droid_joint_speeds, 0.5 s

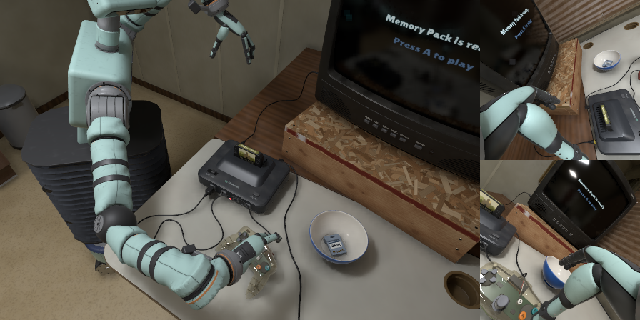R joints 7 69 54 63 141 -105 -23, 432 -651 136, 35 27 -90, 84 34 43, 81, tips 13 -9 104, 18 85 105, 3 88 106. L joints 150 17 -73 62 134 -102 102, 458 -210 370, -17 -13 -98, -95 27 13, 81, tips 13 9 104, 18 -89 104, 3 -88 105. Torso joints 104. Camera 318 -981 806, 14 67 -73, 98 -21 0

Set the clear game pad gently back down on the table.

[-0.07, 0.03, 0.12, 0.11, -0.07, 0.06, 0.03, 0.00, 0.000, -0.002, 0.000, 0.000, 0.000, 0.000, 0.000, 0.000, 0.000, 0.00, 0.00, 0.00, 0.00, 0.00, 0.00, 0.00, 0.00, 0.000, 0.000, 0.000, 0.000, 0.000, 0.000, 0.000, 0.000, 0.000, 0.000]
